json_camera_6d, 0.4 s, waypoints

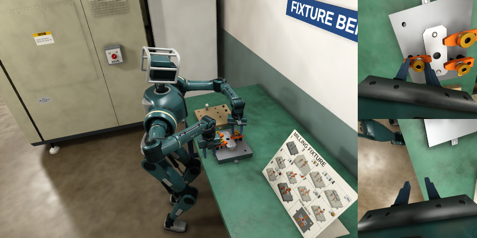R 162 189 1318, 11 81 57, 99 -16 4, 38. L 355 83 1532, 12 81 57, -96 -6 29, 37. Base. Camera 1085, -11 -81 -57
{"right": {"position": [0.162, 0.189, 1.318], "rotation": [-0.121, -0.561, 0.819, 0.986, -0.161, 0.036], "gripper": 0.038}, "left": {"position": [0.355, 0.083, 1.532], "rotation": [-0.266, 0.580, -0.770, -0.957, -0.060, 0.285], "gripper": 0.037}, "base": [0.000, 0.000, 0.000]}

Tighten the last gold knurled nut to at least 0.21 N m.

{"right": {"position": [0.163, 0.188, 1.318], "rotation": [-0.123, -0.560, 0.820, 0.987, -0.158, 0.040], "gripper": 0.038}, "left": {"position": [0.354, 0.083, 1.532], "rotation": [0.550, 0.428, -0.717, -0.827, 0.397, -0.398], "gripper": 0.037}, "base": [0.000, 0.000, 0.000]}
